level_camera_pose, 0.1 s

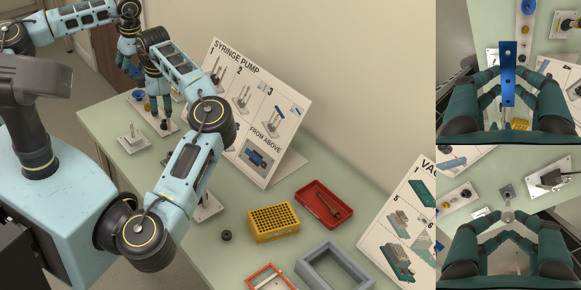R -155 845 992, 0 100 1, 20 1 -98, 16, tips 19 -17 130, 19 15 130, -19 5 128, -19 -5 128. L -239 829 1149, 0 100 0, 81 0 59, 18, tips 19 16 130, 19 -18 130, -19 -17 131, -19 17 131. Base. Camera 1069, 0 70 71, 100 0 0
R461711498500600501520501402016t500500500i500500500m500500500r500500500 L440707537500600500581500559018t500500500i500500500m500500500r500500500 B500500500

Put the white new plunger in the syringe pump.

R466701490500600500520500402001t500515494i500475488m500484492r500516491 L440707537500600500581500559003t500484494i500526488m500526488r500477490
